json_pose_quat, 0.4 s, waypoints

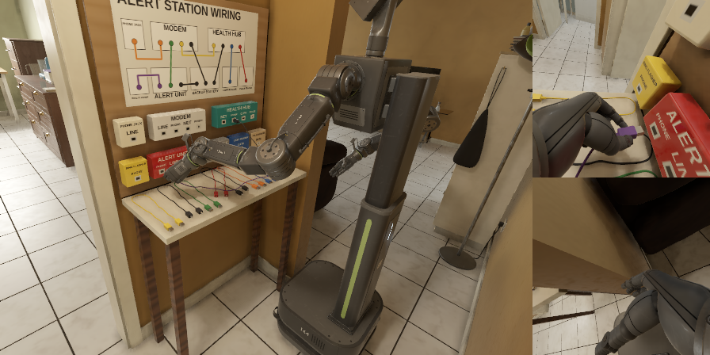R 209 -223 819, -3 94 -33, 70 -21 -68, 81, tips 13 -10 103, 18 89 104, 3 89 105, -11 90 102, -24 88 86. L 511 543 912, 78 -14 -61, 9 -94 34, 4, tips 12 -28 104, 14 -51 106, 6 -38 53, -8 -36 47, -18 -35 43. Base. Camera -367 1015 1386, 58 -68 -44, -74 -67 7
{"right": {"position": [0.209, -0.223, 0.819], "rotation": [0.541, -0.750, -0.318, -0.209], "gripper": 0.081, "thumb": [0.013, -0.010, 0.103], "index": [0.018, 0.089, 0.104], "middle": [0.003, 0.089, 0.105], "ring": [-0.011, 0.090, 0.102], "little": [-0.024, 0.088, 0.086]}, "left": {"position": [0.511, 0.543, 0.912], "rotation": [0.135, 0.889, 0.113, 0.423], "gripper": 0.004, "thumb": [0.012, -0.028, 0.104], "index": [0.014, -0.051, 0.106], "middle": [0.006, -0.038, 0.053], "ring": [-0.008, -0.036, 0.047], "little": [-0.018, -0.035, 0.043]}, "base": [0.000, 0.000, 0.000]}

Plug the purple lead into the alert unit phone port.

{"right": {"position": [0.208, -0.223, 0.819]}, "left": {"position": [0.512, 0.543, 0.909], "rotation": [0.133, 0.889, 0.114, 0.424], "gripper": 0.000, "thumb": [0.015, -0.042, 0.099], "index": [0.016, -0.035, 0.100], "ring": [-0.008, -0.035, 0.047], "little": [-0.018, -0.036, 0.043]}}
